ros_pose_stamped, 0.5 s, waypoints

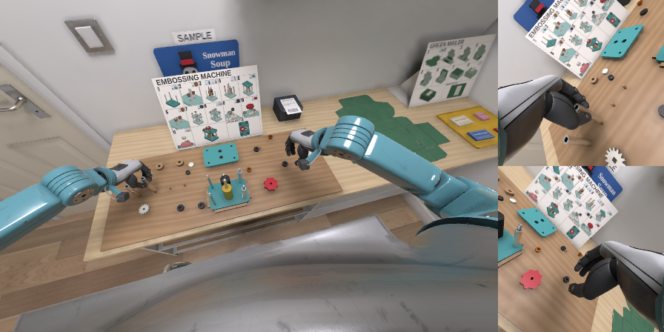R 379 -236 183, 0 0 -100, 100 8 0, 26, tips 15 26 124, 24 67 125, 7 67 126. L 458 272 100, 2 -1 -100, -95 32 -2, 7, tips 16 -36 124, 23 -58 125, 6 -58 125. Base. Camera 112 -17 624, 52 -13 -85, -24 -97 0
right_pose: {position: {x: 0.3790, y: -0.2364, z: 0.1833}, orientation: {x: 0.678, y: 0.735, z: -0.001, w: 0.002}}
right_gripper: {position: 0.0258}
right_thumb: {thumb_x: 0.0146, thumb_y: 0.0263, thumb_z: 0.1243}
right_index: {index_x: 0.0235, index_y: 0.0675, index_z: 0.1255}
right_middle: {middle_x: 0.0067, middle_y: 0.0668, middle_z: 0.1256}
left_pose: {position: {x: 0.4576, y: 0.2724, z: 0.1000}, orientation: {x: -0.582, y: 0.813, z: -0.008, w: 0.004}}
left_gripper: {position: 0.0068}
left_thumb: {thumb_x: 0.0162, thumb_y: -0.0362, thumb_z: 0.1236}
left_index: {index_x: 0.0233, index_y: -0.0581, index_z: 0.1247}
left_middle: {middle_x: 0.0063, middle_y: -0.0579, middle_z: 0.1252}
base: {forward: 0.0000, left: 0.0000, turn_left: 0.000}

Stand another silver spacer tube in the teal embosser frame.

right_pose: {position: {x: 0.3789, y: -0.2365, z: 0.1832}, orientation: {x: 0.678, y: 0.735, z: -0.001, w: 0.002}}
right_thumb: {thumb_x: 0.0149, thumb_y: 0.0269, thumb_z: 0.1243}
right_middle: {middle_x: 0.0066, middle_y: 0.0661, middle_z: 0.1255}
left_pose: {position: {x: 0.4341, y: 0.1541, z: 0.1718}, orientation: {x: -0.582, y: 0.813, z: -0.008, w: 0.003}}
left_gripper: {position: 0.0000}
left_thumb: {thumb_x: 0.0162, thumb_y: -0.0531, thumb_z: 0.1177}
left_index: {index_x: 0.0225, index_y: -0.0510, index_z: 0.1224}
left_middle: {middle_x: 0.0061, middle_y: -0.0488, middle_z: 0.1210}
base: {forward: 0.0000, left: -0.0001, turn_left: 0.000}
